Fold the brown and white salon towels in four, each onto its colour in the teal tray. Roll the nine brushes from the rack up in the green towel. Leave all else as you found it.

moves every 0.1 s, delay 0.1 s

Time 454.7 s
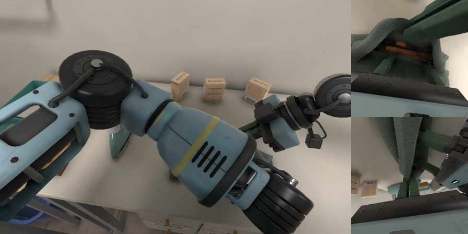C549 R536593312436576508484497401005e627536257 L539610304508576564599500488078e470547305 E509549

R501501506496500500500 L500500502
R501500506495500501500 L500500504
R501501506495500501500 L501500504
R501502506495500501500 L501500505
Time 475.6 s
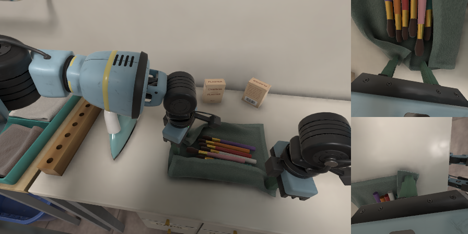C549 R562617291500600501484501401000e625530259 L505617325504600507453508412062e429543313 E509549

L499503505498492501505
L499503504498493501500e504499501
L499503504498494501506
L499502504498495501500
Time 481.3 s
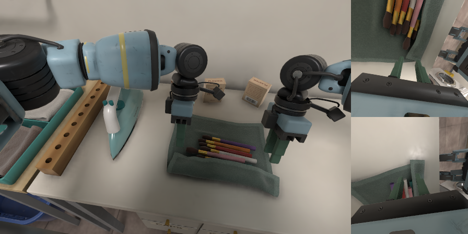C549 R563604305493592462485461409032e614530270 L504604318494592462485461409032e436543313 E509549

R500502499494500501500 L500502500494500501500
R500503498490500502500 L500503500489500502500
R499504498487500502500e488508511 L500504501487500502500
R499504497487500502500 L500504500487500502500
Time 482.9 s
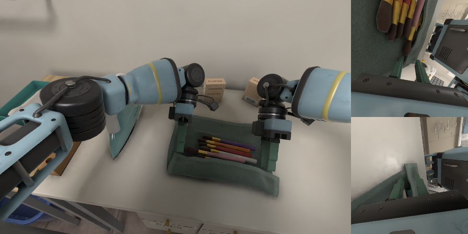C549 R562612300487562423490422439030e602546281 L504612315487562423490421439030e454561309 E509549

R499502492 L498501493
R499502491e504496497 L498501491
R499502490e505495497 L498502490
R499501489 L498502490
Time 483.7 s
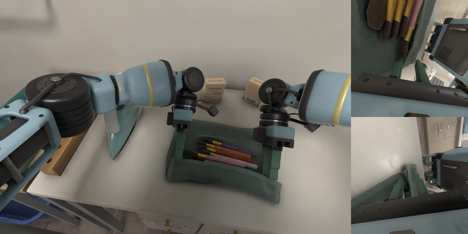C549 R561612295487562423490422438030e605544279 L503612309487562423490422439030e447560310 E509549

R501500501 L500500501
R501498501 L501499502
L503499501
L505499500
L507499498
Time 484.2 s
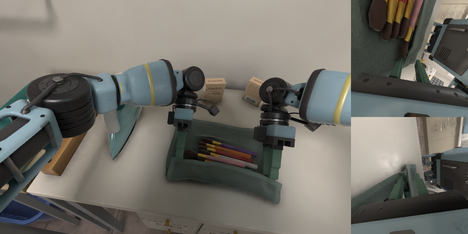C549 R561611295487562423490422438030e605544278 L504611310487562423490422439031e448560310 E509549

R500500499 L509500498
R500500498 L510500499
R500500498 L510500499
R500500497 L509500498
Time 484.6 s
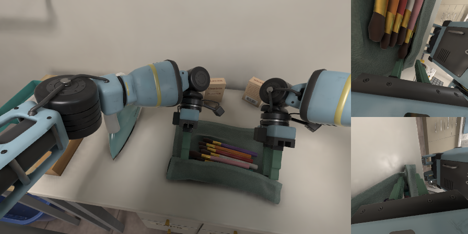C549 R561611295487562423490422438030e606544278 L507611309487562423490422439031e452560309 E509549

R500500497 L506500499
R499500497 L503500498
R499500496 L500500497
R499500495 L499501494
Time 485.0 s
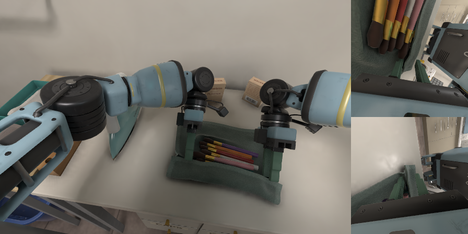C549 R561611293487562423490422438030e606543278 L510611308487562423490422439031e454560309 E509549

R499500494 L498500492
R499500493 L498500490
R499500493 L499500490
R499500495 L499500494
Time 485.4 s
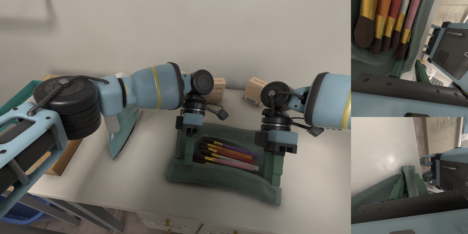C549 R561611291487562423490422438030e608543277 L509611305487562423490422439031e451560309 E509549

hold
hold
hold
R500502500 L500502500
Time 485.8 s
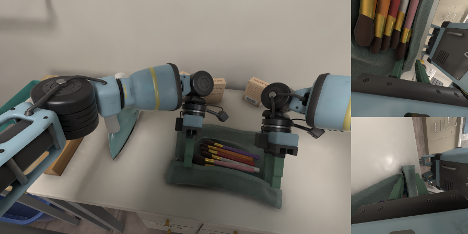C549 R561611290487562423490422438030e608543276 L509611304487562423490422439031e450561310 E509549

R501503501 L501502501
R501502503 L501502502e503497500
R501501504 L500501503
R500501506 L499501504
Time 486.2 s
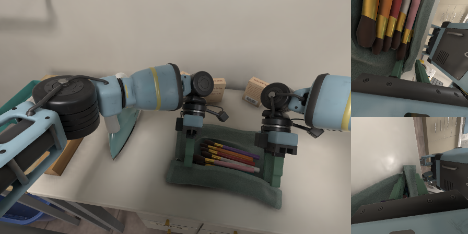C549 R561611291487562423490422439030e608543277 L509611304487562423490421439030e451560310 E509549

R500501509 L498501506
R501501511 L498501507
R502501513 L497501508
R502502516 L497501509
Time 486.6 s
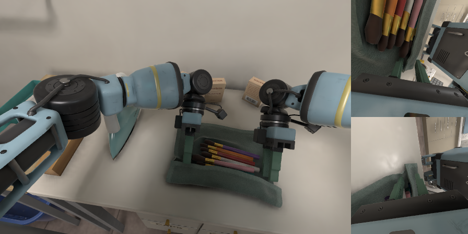C549 R561611295487562423490422439030e606544278 L508611307487562422490421439030e451560310 E509549

R501502517 L497501509
R501501511 L498501506
L499501503
hold
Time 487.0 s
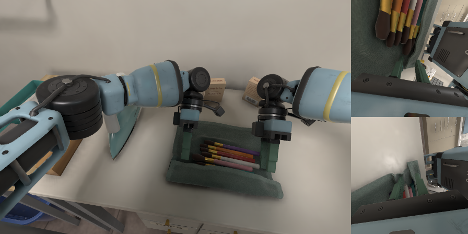C549 R562611300487562423490422439030e602546280 L507611309487562422490421439030e452560309 E509549

hold
R500493502503500500500 L500492503503500499500
R500485504506500499500e504483498 L501484504506500499500
R501482505507500499500 L501482504507500499500
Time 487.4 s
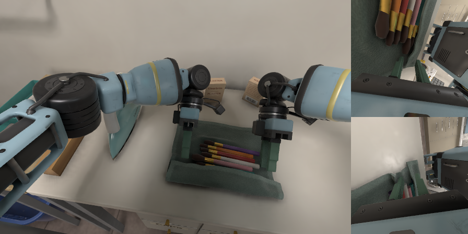C549 R562609300487564425490423437030e603545280 L507609310488564424490423437031e452559309 E509549

R500486503507500499500 L500486502507500499500
R499491502510501501500 L502491502509498496500
R498494502514503503500 L505494501512497493500
R496496501515504504500 L508496499514497492500e479486503
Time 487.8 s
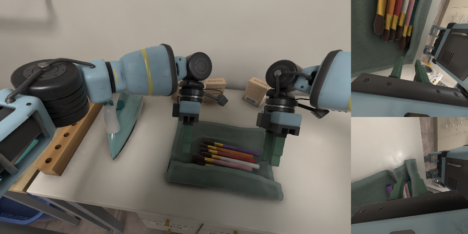C549 R561604302486574434489433427030e606538277 L508604311492574433488433427031e447553311 E509549

R495496500516504504500 L510497497514496493500e481486502
R494496500516504504500 L511498497514496493500e483488501
R493498499515505504505 L512498496513496492504
R493499499515504504500 L512498496513496492500
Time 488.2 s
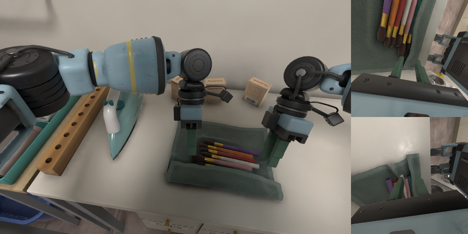C549 R559603302478586455487452413030e615533270 L512603310504587450485451414031e438548312 E509549

R493500499516504504500 L512500495514497492497
R493500499516503504497 L512500495514498492500
R492501497516502504500 L511501494514499493500
R491502496516501504500e513497483 L510503493514499493500e494490500
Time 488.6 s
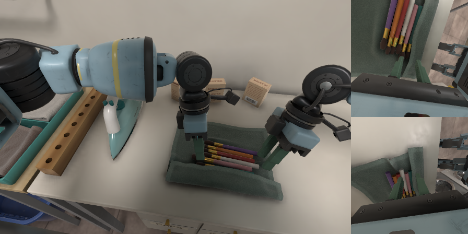C549 R556603301472593477485472405032e623532262 L518603308517594469484472405032e433545313 E509549

R490503495516501504500e511497484 L511503491515499493500
R490504494516501504500 L511503490515499493500
R490503494515501504500 L511503491513499494500
R493502496509501502500 L507502495508500496500
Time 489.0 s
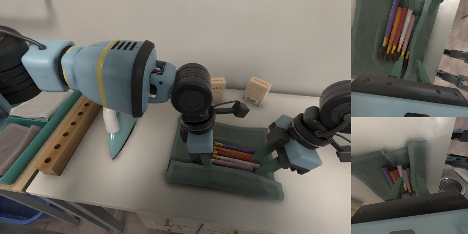C549 R552604299466594501484495401032e628530254 L522604303527596491484495401032e431540312 E509549

hold
L500500500
hold
hold
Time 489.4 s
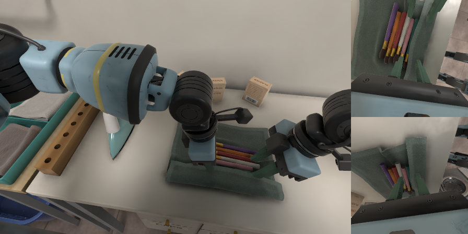C549 R550604298465594506484500401032e629530252 L524604302529596495484500401032e432539312 E509549

hold
R498506494 L498506495
R495511488 L497511490
R494513486 L498513488
R494512487 L498512488
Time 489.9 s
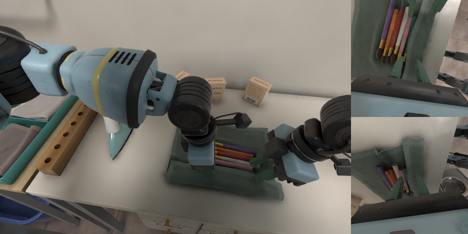C549 R549606296466594506484500401032e630531252 L523606300529596495483500401032e431540312 E509549

R497509492 L498509492
R499506498 L499506497
R500505500 L500505500
R500504500500500500496 L501504500500500500496
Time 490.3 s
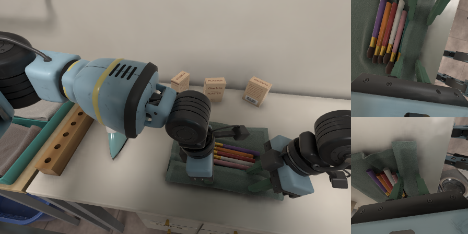C549 R548610292466594506484500401032e630533253 L522610297529596495484500401032e432542312 E509549

R500502499 L500502499
R500501498500500500493 L500501499500500500495
R500501498 L500501498
R500501498500500500496 L500500498500500500496
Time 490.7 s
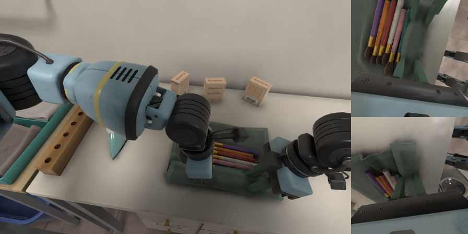C549 R548611292466594506484500401024e630534253 L522611297529596495483500401024e432543312 E509549

R500501497 L499500498
R500500497500500500497 L499500498500500500496
R500500498 L500501498
R500501498500500500496 L500501498500500500497
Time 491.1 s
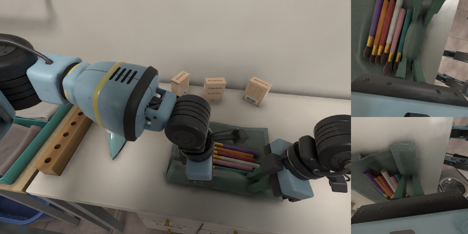C549 R548611291465594506484500401017e630534252 L522611296529596495484500401017e432543312 E509549

R499501498 L500501497
R499500498500500500496 L500500497500500500496
R500500498 L500500498
R500500498500500500497 L500501498500500500497
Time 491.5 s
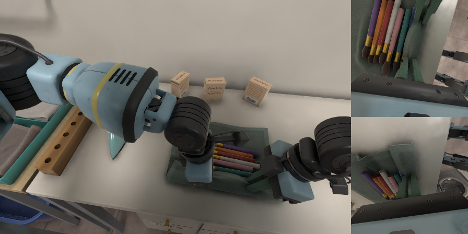C549 R547611290465594506484500401009e630534252 L522611295529596495484500401010e432543312 E509549

R500501498 L500501498
R500501498500500500504 L500501498500500500503
hold
hold
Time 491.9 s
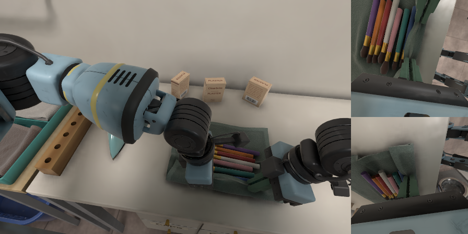C549 R547611289465594506484501401006e631534251 L522611294529596495483500401007e432543312 E509549

R500500500500500500497 L500501500500500500497
hold
hold
hold
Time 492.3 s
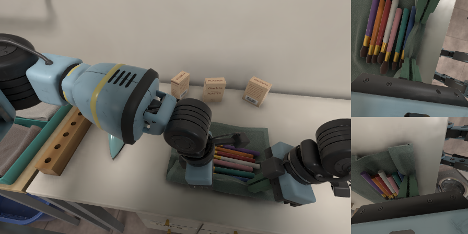C549 R547611289465594506484501401003e631534251 L522611294529596495483500401004e432543312 E509549

hold
L500501501500499500490
hold
hold
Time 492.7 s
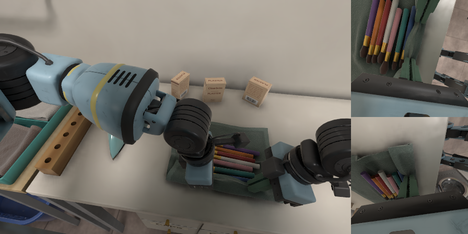C549 R547611289465594506484501401003e631534251 L522611294529596495484500401004e432543312 E509549

R500496501e499495500 L499496500e500494499
R500491501e499492499 L499492500
R501490501 L499490501
R501492501 L499491500
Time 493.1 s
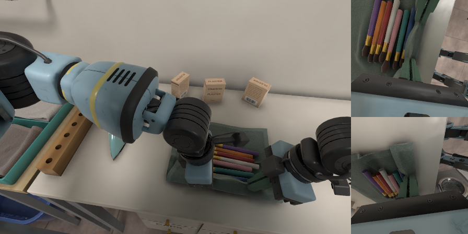C549 R547610289465594506484501401003e630533251 L522610294529596496484500401003e432542312 E509549

R501491504 L501490503
R501493506 L501493505
R501495508 L501494508
R502495510 L501494510
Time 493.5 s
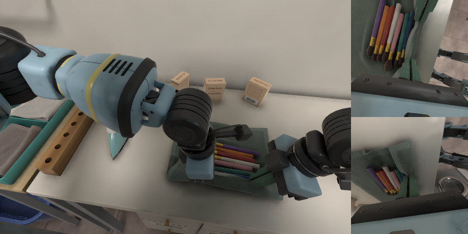C549 R548606291465594506484501401003e630531251 L522606295529596496484500401003e431540312 E509549

R502495511 L502495512
R502495511 L502495512
R502495511 L501495512e500495499
R502494512 L501495512
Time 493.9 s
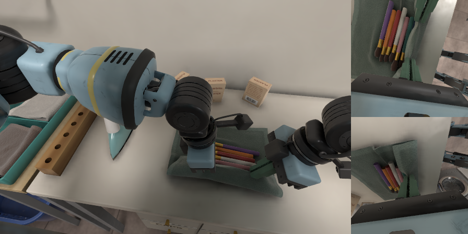C549 R548604295465594506484500401003e630531252 L523604300529596495484500401003e431539312 E509549

R502494513 L501496513
R502496512 L501497512
R502495512 L502495513500500500500
R502497512 L502496512
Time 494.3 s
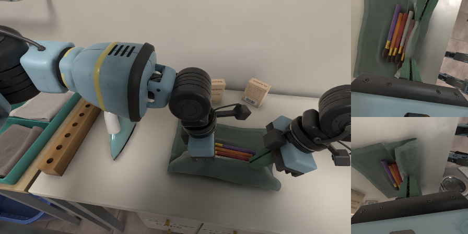C549 R549603301465594506484500401003e628531254 L523603305529596495484500401003e431540312 E509549

R502499512 L502498511
R503500511 L502500511
R502500510 L501501511
R502501510 L501501510
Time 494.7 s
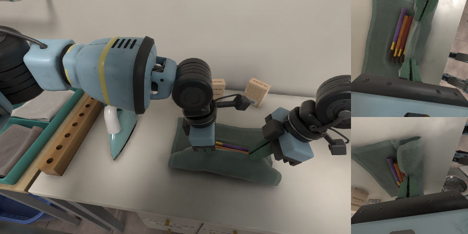C549 R550602306465594506484500401003e627531256 L524602310529596495484500401003e432540312 E509549

R502501510 L501500510
R502502509 L501501509
R502504508 L501504508
R501507507 L501507507
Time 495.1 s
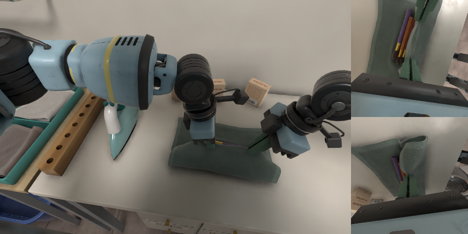C549 R551603310465594506484500401003e626532258 L525603315529595495484500401003e432541313 E509549

R501510507 L501510507
R501511506 L501511506
R501507504 L500508504e502501501
R501503501e499499501
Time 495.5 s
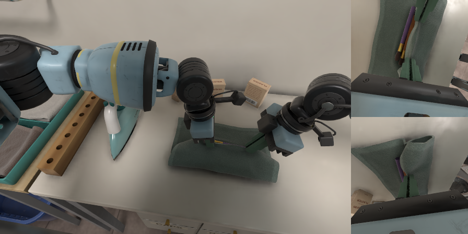C549 R551607313465594506484500401003e625534260 L526607317529596495484500401003e433544313 E509549

L500499500
hold
hold
hold
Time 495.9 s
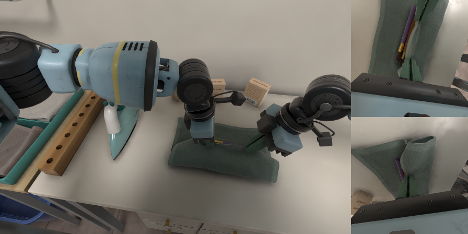C549 R552607313465594506484500401003e625533260 L526607318529596495484500401003e434542313 E509549

hold
hold
R500498503 L500498504
R501497506 L501497508
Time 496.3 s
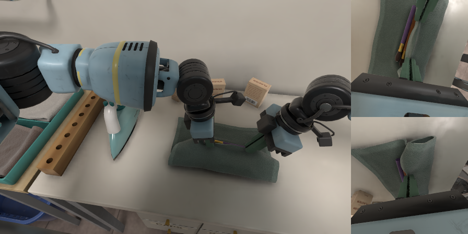C549 R552607313465594506484500401003e625533260 L526607318529595495484500401003e434542313 E509549

R501497507 L501497509
R502498507 L501498509
R501501506 L501501508
R501505505 L501505507
